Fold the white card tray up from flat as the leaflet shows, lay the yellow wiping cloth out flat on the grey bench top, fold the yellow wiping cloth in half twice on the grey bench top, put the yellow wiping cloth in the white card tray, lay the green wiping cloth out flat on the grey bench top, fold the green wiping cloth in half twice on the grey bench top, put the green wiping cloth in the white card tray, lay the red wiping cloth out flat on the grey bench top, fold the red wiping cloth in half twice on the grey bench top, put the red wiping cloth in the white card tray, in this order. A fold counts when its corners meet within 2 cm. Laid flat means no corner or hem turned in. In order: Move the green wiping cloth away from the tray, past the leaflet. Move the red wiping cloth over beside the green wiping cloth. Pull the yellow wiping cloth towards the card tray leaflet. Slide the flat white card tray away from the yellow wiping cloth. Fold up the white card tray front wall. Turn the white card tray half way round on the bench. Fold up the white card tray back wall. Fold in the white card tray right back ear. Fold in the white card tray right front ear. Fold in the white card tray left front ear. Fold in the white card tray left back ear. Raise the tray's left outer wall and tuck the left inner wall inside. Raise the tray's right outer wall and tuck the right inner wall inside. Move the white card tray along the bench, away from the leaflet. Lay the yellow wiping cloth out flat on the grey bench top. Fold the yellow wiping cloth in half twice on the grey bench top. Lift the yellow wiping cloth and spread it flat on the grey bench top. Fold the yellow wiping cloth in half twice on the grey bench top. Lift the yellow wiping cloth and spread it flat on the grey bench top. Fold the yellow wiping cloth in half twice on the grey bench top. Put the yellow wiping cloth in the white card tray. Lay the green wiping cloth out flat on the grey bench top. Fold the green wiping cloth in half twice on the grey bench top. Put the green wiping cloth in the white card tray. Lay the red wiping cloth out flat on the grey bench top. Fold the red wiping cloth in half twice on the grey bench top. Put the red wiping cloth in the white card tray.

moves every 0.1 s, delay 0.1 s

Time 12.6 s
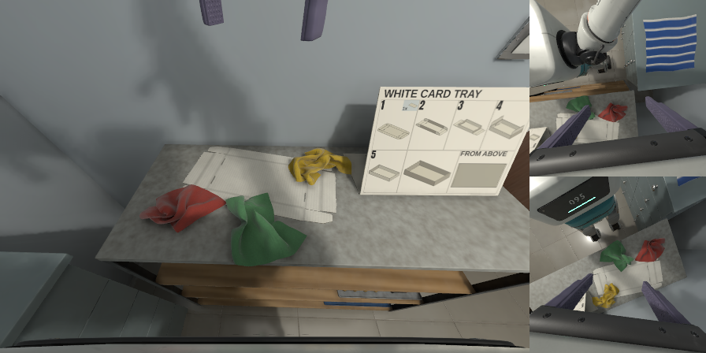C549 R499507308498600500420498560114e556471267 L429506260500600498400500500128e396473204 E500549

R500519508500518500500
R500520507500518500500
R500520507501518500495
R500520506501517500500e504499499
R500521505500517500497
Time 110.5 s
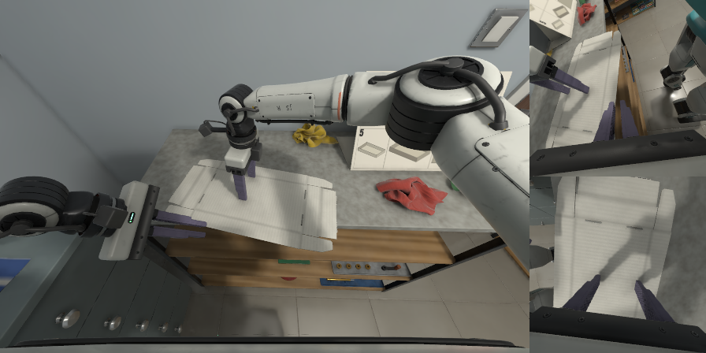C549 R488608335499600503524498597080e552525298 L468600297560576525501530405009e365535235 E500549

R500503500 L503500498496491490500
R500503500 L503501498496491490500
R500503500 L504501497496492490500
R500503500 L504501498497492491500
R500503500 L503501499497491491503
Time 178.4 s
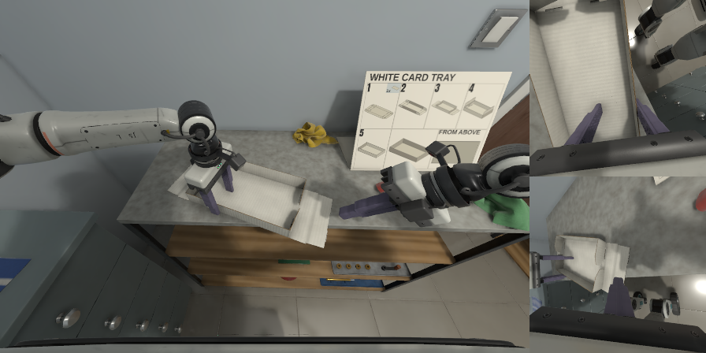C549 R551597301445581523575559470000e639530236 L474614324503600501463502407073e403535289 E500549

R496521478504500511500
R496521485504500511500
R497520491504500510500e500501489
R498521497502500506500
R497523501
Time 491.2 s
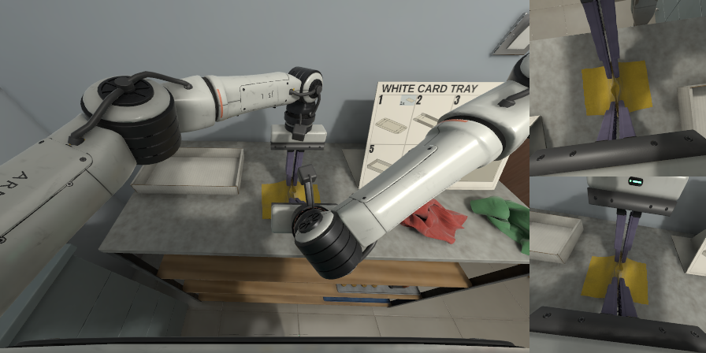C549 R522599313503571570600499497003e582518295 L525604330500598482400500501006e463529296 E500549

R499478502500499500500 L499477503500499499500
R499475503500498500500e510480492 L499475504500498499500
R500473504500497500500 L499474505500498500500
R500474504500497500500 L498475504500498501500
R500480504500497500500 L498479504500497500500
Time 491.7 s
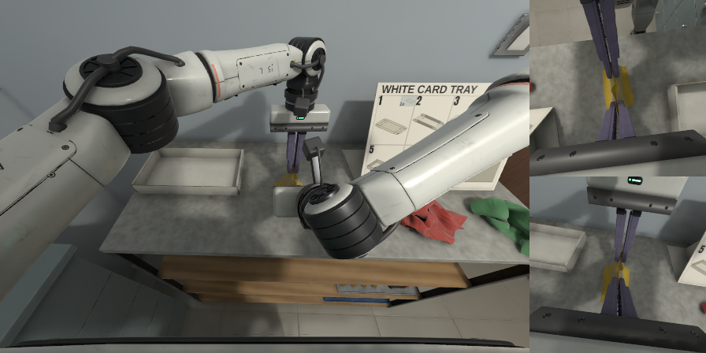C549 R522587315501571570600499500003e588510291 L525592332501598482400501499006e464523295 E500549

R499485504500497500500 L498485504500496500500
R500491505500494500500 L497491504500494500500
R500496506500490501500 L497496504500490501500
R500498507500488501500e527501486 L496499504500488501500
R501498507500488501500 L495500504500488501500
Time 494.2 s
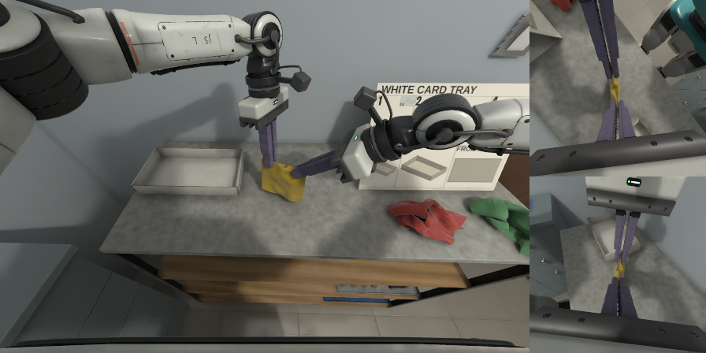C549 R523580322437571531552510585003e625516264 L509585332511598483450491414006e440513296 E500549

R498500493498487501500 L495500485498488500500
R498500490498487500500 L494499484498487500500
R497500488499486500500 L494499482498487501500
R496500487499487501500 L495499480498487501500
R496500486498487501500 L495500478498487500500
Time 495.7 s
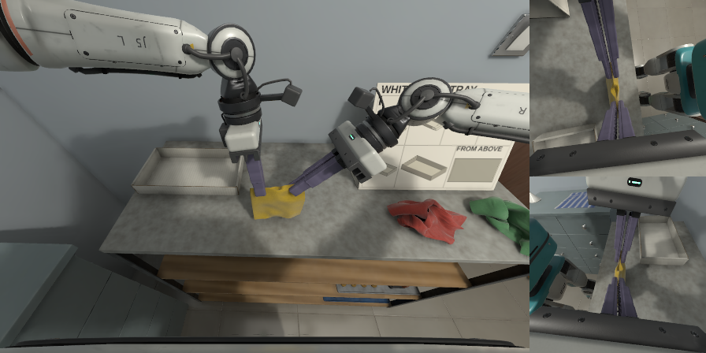C549 R519579310430570491504516599003e623524270 L503585312518597483498484401005e421505290 E500549

hold
hold
hold
hold
hold
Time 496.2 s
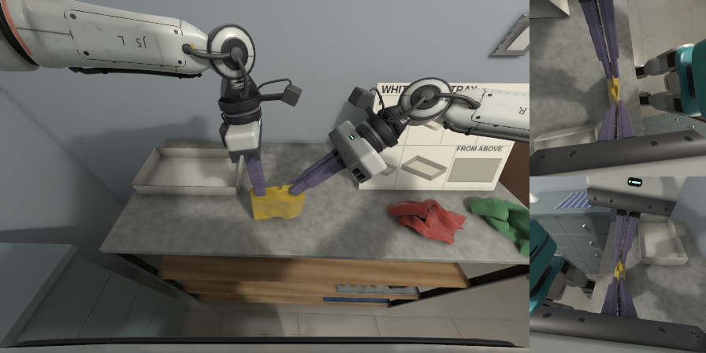C549 R519579310430570491504516599003e623524270 L502585312518597483498484401005e421505290 E500549

hold
hold
hold
hold
hold
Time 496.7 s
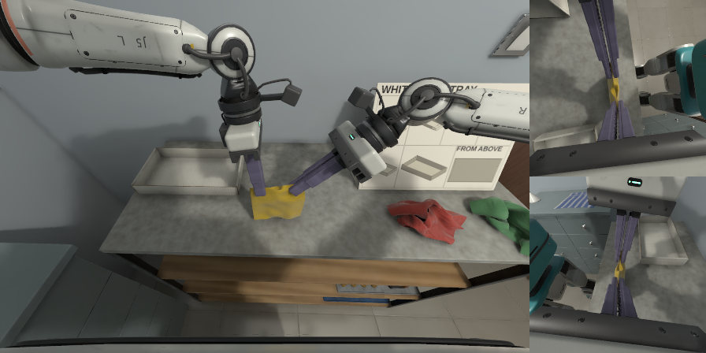C549 R519579310430570491504516599003e623524270 L503585312518597483498484401005e421505290 E500549

hold
hold
hold
hold
hold
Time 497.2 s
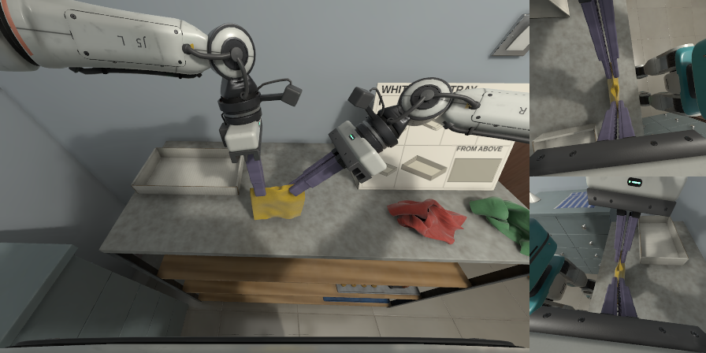C549 R519579310430570491504516599003e623524270 L503585312518597483498484401005e421505290 E500549

R500499483498500500500 L500499484499500500500
R500499466497500500500e511497485 L499498467497500500500
R500499460497500500500 L499497461497500500500
R500499463497500500500 L499498464497500500500
R499499468496499500500 L499500469496500500500
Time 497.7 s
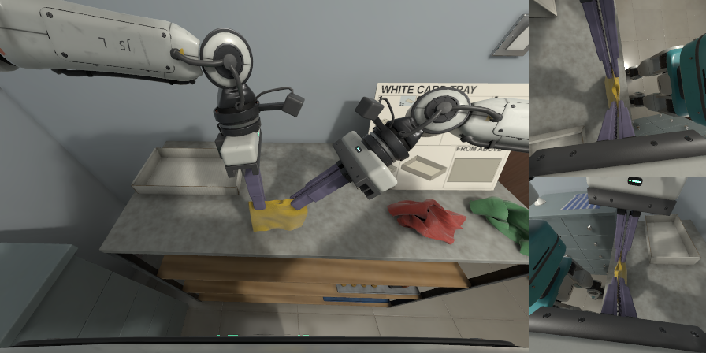C549 R519579299429570489504519598003e626524265 L502584301518597481497481402005e418503289 E500549

R499499470496499500500 L499501471496500500500
R499502471497499500500 L499503471497500500500
R499505473498500500500 L499505472497500500500
R499509477497500500500e504501493 L500509478497500500500e501500500
R500512484 L501513484497499500500
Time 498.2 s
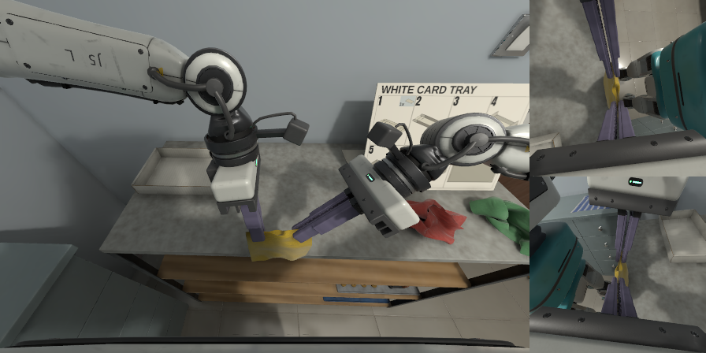C549 R519580282430569486504524597003e630525259 L502586284518595476497476403005e416503288 E500549

R500515492 L501517491
R500518498499500500500 L500519497
R500519501 L500519501
R500518503 L500517503
R500513505 L500513506
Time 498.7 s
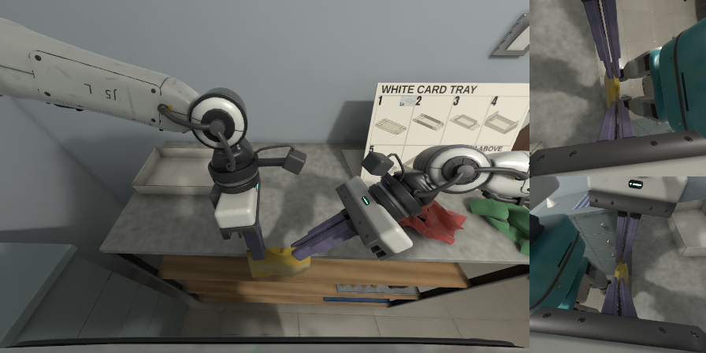C549 R518588278429569484504527596003e630527259 L502595280518595473498473404005e417506289 E500549

R500508509 L500508510
R501505514 L500505516
R501504519 L500504520
R500504522 L500503522
R500505522e493500511 L500504522
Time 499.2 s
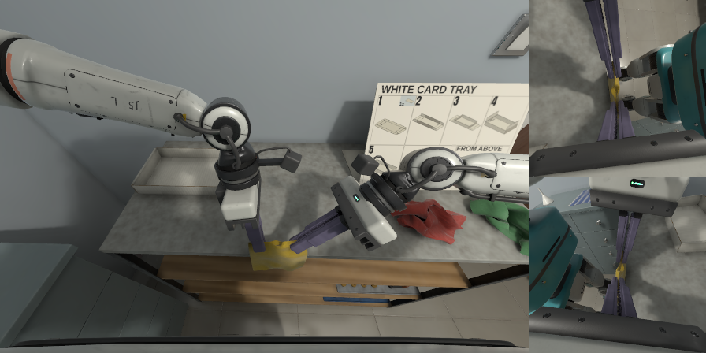C549 R519593284430569484504527596003e628529262 L502599286518595473498473404005e418510291 E500549

R500506522501500500500 L500505522501500500500
R500508523502500500500 L501506523502500500500e506503503
R500508524 L500509524
R501508524502500500500 L500511524502500500500
R501509524 L499510523502500500500
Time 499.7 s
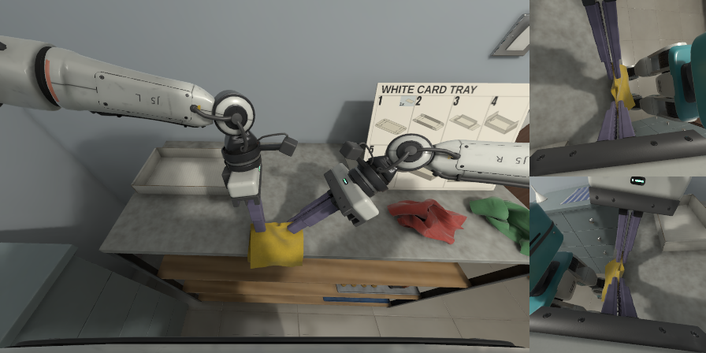C549 R519596295430569484504526597003e624531269 L503602298518595474498474403005e420513293 E500549

R501509522502501500500 L499508521503500500500
R501508520503501500500 L500508519504500500500
R501508518504500500500 L501508518504500500500
R501508517505500500500 L501507517504500500500
R501508516505500500500 L501507517505499500500
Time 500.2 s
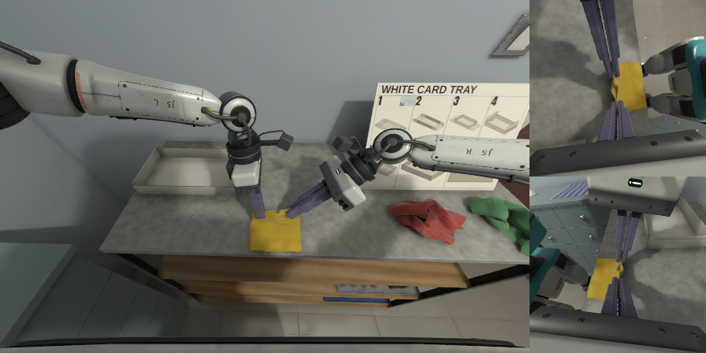C549 R519601308429570488504521598003e621534273 L502607310518596479497479402005e423517295 E500549

R501507515505500500500 L501507516505500500500
R500507514505500499500 L501507514505500500500
R500508513505500499500 L501508513505500500500
R500508511504500500500e498500503 L501507511505500500500
R501505507503501500500 L500504507e503497500
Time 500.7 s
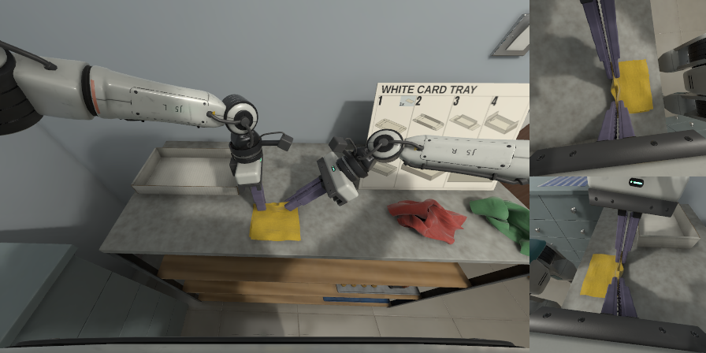C549 R519605316430571494504512599003e619536275 L503611318518598488498488401005e424518295 E500549

hold
hold
L500501499
hold
hold
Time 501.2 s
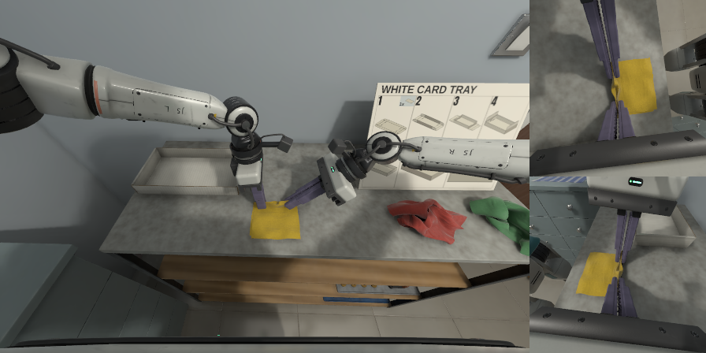C549 R519606318430571496505509599003e619534276 L503612320518598490497490401005e425517295 E500549

hold
R500499505500499500514 L500499505501500500515
R500499509501499500530 L500498509501500500528
R500498510502500500500 L500498510501500500500
R501497509502500500540 L500497508502500500540
R501495507502500500540 L500496507502500500540
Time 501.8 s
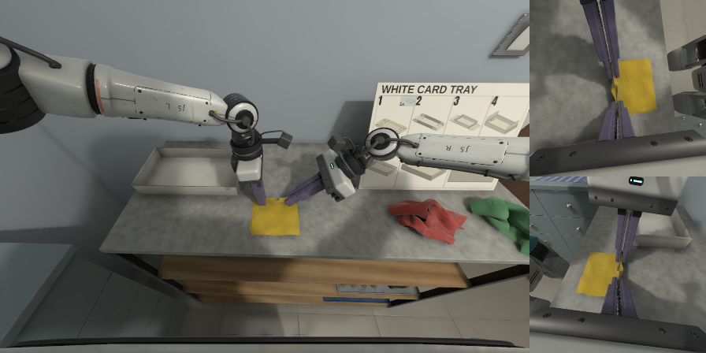C549 R519606321430571497504508600003e618535276 L503611323518598491497491400007e426517295 E500549

R500495506501500500531 L500495506502500500526
R500493505501500500500 L500494505
R500492504502500500513 L500492504501500500503
R500490503 L500490503502500500500
R499488503502500500503 L500487502502500500503
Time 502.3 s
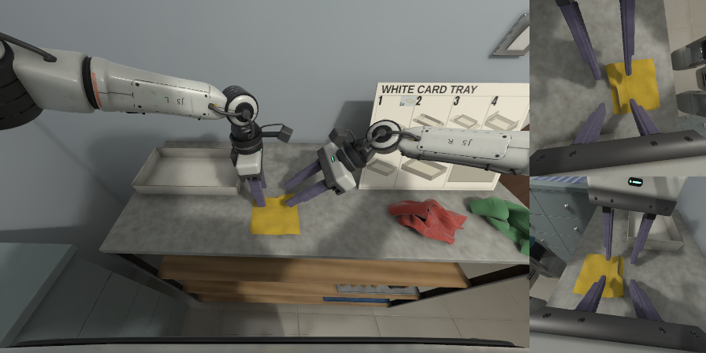C549 R519603324430571499504505600056e617534277 L503608326518598494497494400057e426516295 E500549

R499485502 L500485502
R500485501501500500500 L500485501501500500500
R500491501 L499491501
R500497500
hold
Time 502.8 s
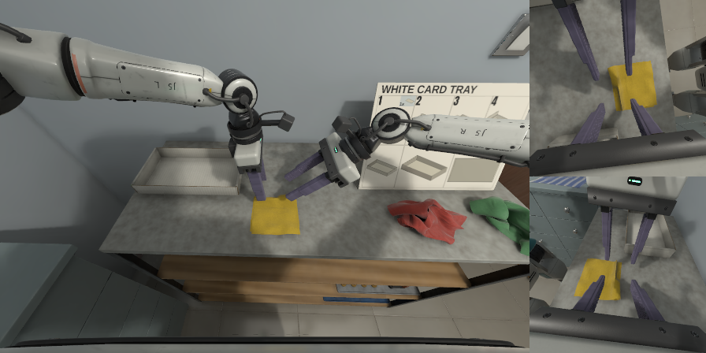C549 R519596325430571500504503600059e618531276 L503601327518598497497497400060e425512294 E500549

hold
R499501489501500500500 L500501488501500500500
R499503478502500500508 L499503477501500500508
R498504475 L499504474501500500500
R499506479501500500500 L499505478501500500500
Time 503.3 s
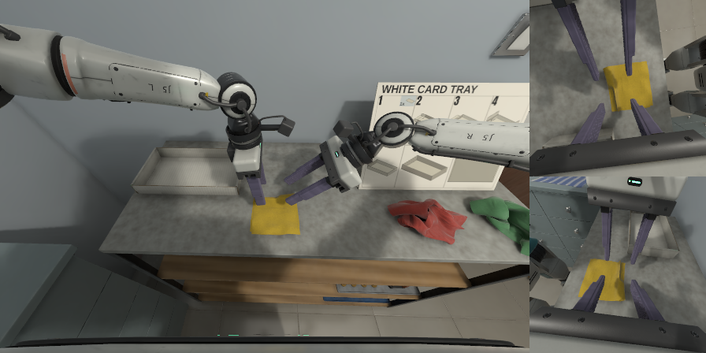C549 R519596320430571501504502600059e620530274 L502602322518598498497498400060e423511293 E500549

R499509484501500500500 L499506484501500500500
R499510487502500500500 L499507488501500500500
R499509491501500500500 L500509491e501498499
R500510494 L500511494
R501512496 L501512497
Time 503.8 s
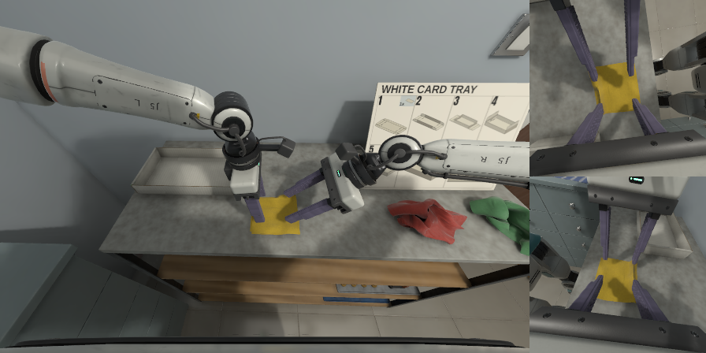C549 R518600312430571504504499600067e623531270 L502605314518598500498500400068e421509292 E500549

R500513497 L500514498
R500515498 L500516498
R500516499e497504503 L500516498
R500510500 L499510499
hold
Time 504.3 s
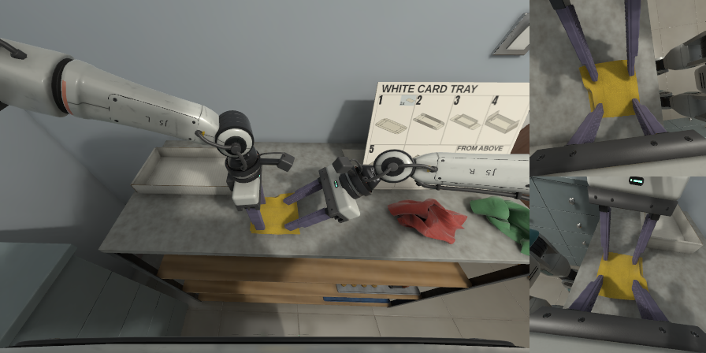C549 R519607310430571503504499600067e623534271 L502612313518598499497500400068e423512293 E500549

hold
R501505500500500499492 L499504500500500500492
hold
L500503501
hold
hold
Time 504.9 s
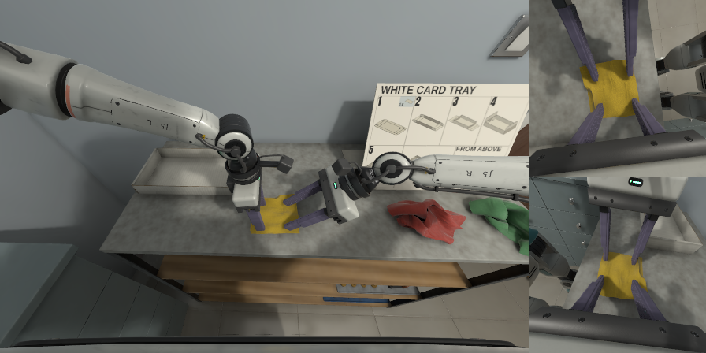C549 R518608310429571504504499600060e623534271 L502613313518598499497500400060e423513294 E500549

hold
R500504500500500499493 L499503501500500500494
hold
hold
R501504500500500499493 L500503501501500500492
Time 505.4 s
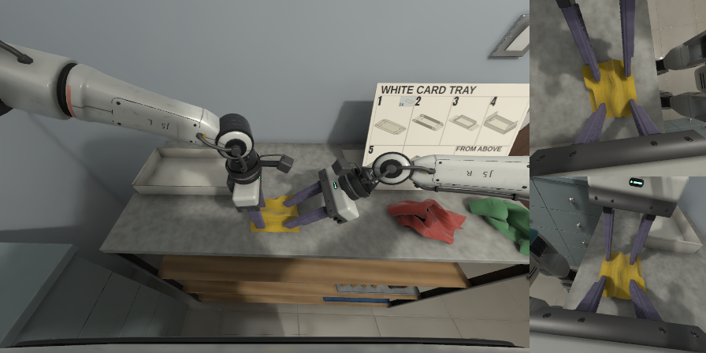C549 R518608310429571504504499600054e623534271 L502613313518598499497499400054e423513294 E500549

hold
hold
R501504500499500500492 L500503501500500500494
hold
R501504501500500499500
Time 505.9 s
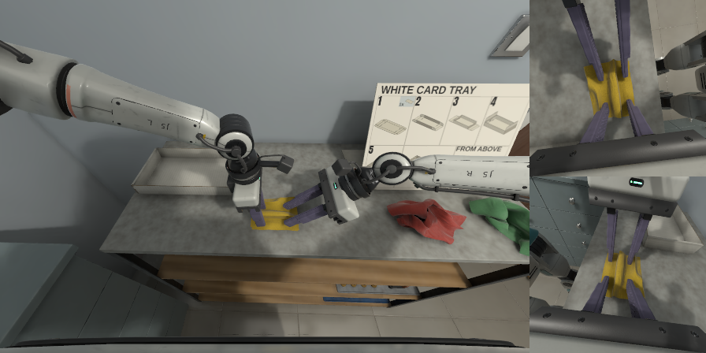C549 R518608310429570503504499600040e623535271 L502613313518598499497500400041e423513294 E500549

R501504500500500499493 L500503501500500500492
R501503500500500499500
hold
hold
hold
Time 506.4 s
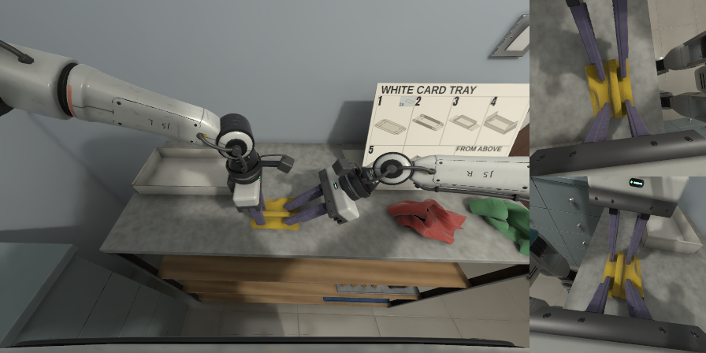C549 R518608310429570504504499600034e623534271 L502613313518598499497499400034e423513294 E500549

R501503500500500499493 L499503501501500500493
hold
hold
hold
R501503501499500499492 L499503501500500500493
hold
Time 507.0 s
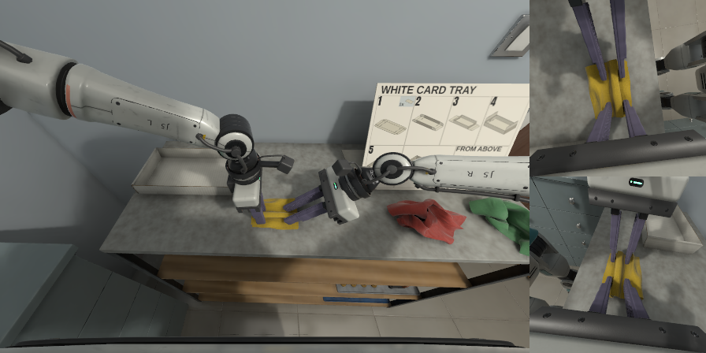C549 R518608310429571504504499600028e623534271 L502613313518598500497500400027e423513294 E500549

hold
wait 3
R500503500500500500494 L499503501500500500493
hold
hold
L499503501500500500504
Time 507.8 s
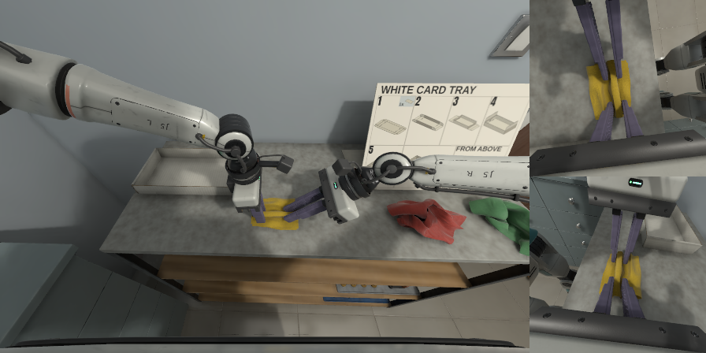C549 R518608310429570504504498600016e623534271 L502613313518598500497500400021e423513294 E500549

R501503499499500499500
L499503501500500500515
R501503499499500499493 L499503501500500501494
hold
L500502499
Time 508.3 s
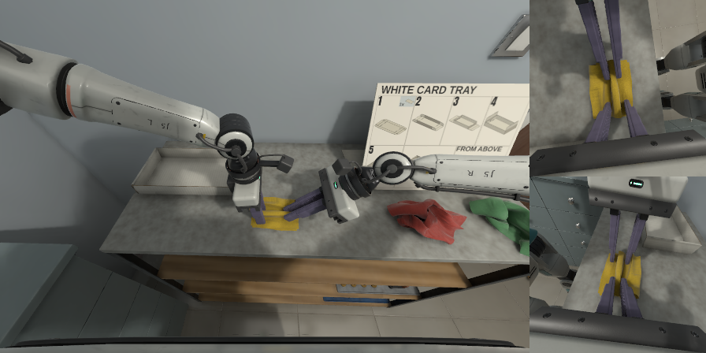C549 R518608310429571504504498600014e623534271 L502613313518598500497500400030e423513294 E500549

hold
hold
hold
R500503499499500500490 L499502500500500500493
R500502499 L499501500500500500493
L500500500
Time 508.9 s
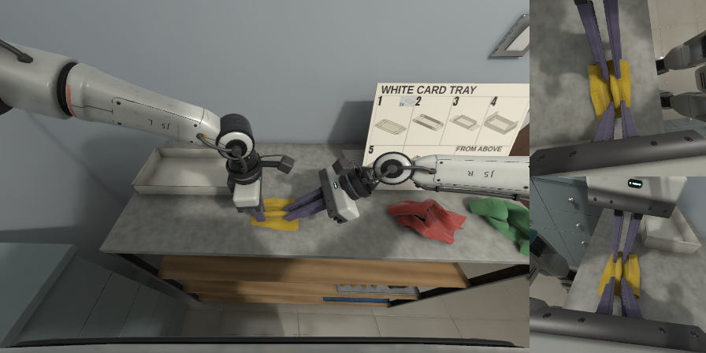C549 R518608310429570504504498600014e623534271 L502613313518598499497500400013e423512294 E500549

hold
hold
R501502499499500499494
R501502499499500499494
R500502499500499499494
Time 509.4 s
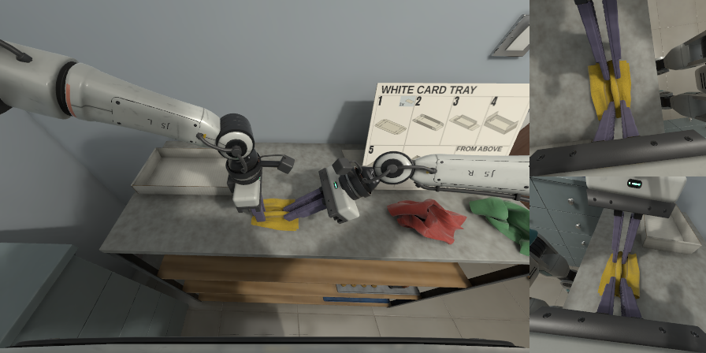C549 R518608310429571504504499600012e623534271 L502613313518598499497500400013e423512294 E500549

hold
R500502500499500500500
hold
R501502499
hold
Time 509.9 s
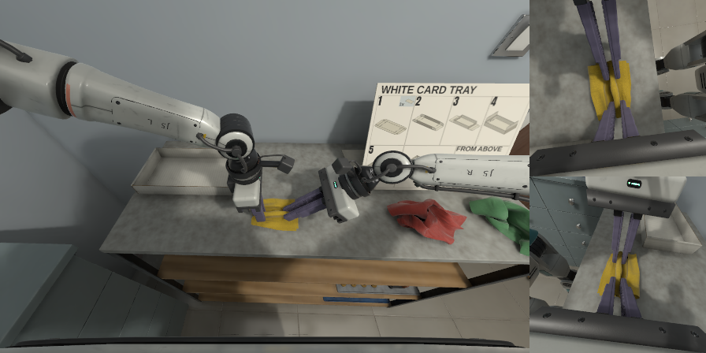C549 R518608310429570504504499600012e623534271 L502613313518598499497500400013e423512294 E500549

hold
R501498500 L499496501
R501493500 L499491501
R500490500 L500489500
R500489500 L500489500
R500488500 L500489501
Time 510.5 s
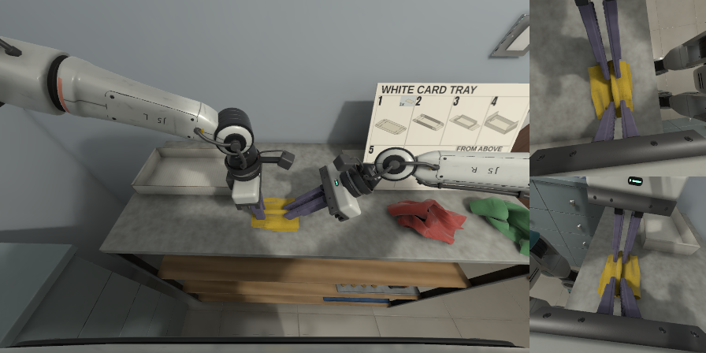C549 R518605310429571503504499600012e623533270 L502610313518598499498500400013e422511293 E500549

R500488499 L500490500
R500489499 L500490500
R500490500 L500491500
R500494501 L500494500
hold
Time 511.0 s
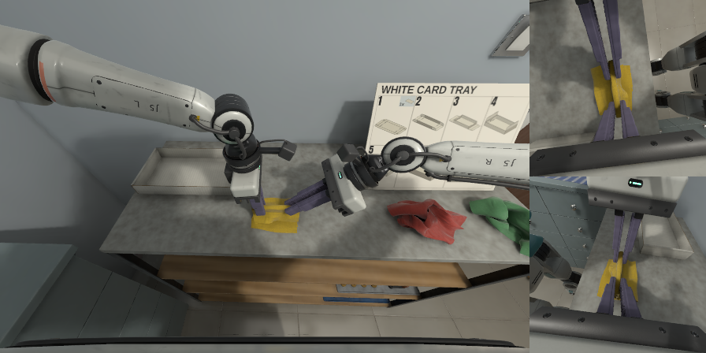C549 R518599310429571503504499600012e624531269 L502604313518598499497500400013e421508292 E500549

hold
hold
hold
hold
R500487501501500500500 L500487502501500500500
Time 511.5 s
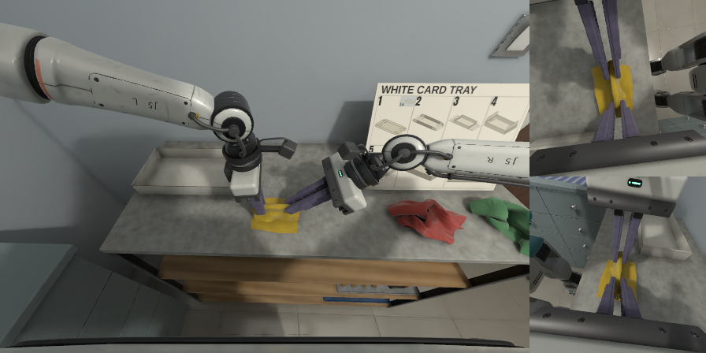C549 R518599310429571503504499600012e624531269 L502604313518598499497500400013e421508292 E500549

R500474502502500500500 L500473504502500500500
R500467503502500499500e501483496 L500467505503500500500
R499467504502500499500 L500467506503500500500e497483491
R499467505502500500500 L500467507503500500500
R499466506502499501500 L500467507502500500500
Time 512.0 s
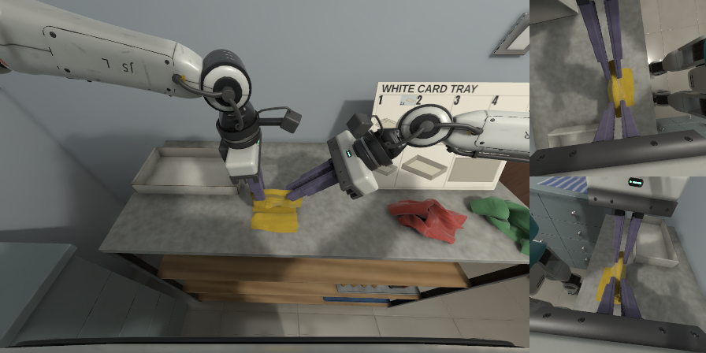C549 R518583312430571506504496600012e624524267 L502588315518598504498505400013e420502288 E500549

R497463508502500500500 L497465506502500500500
R493460509502500500500 L494462508502500500500
R488459509503500500500 L488459509502500500500
R485460510503500500500 L483460509502500500500e487486486
R482467510502500500500 L481467510502500500500
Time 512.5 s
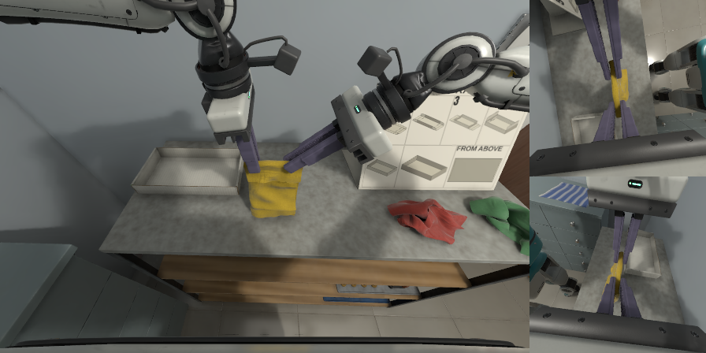C549 R515563316430571509504491600012e622517268 L498568319518598508497509400013e416495283 E500549

R481477510502500500500 L480478510502500500500
R481488511 L480488510
R481494510 L480494510501500501500
R480497510501500501500e484492512 L479497510501500501500
R478498510 L477498510
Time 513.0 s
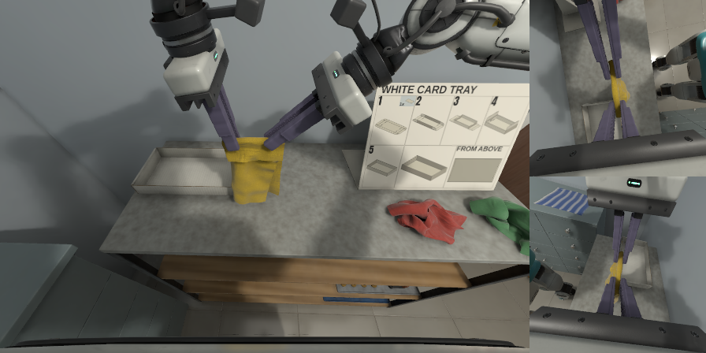C549 R504554321430571510504489599012e614511275 L488559325518598511497512401013e409493278 E500549

R476499510501500500500 L476498509501499500500
R475500511 L474499509
R474500511501500500500 L473499509
R473500511 L472499510501500501500
R471499511502501500500 L470499511e485504490
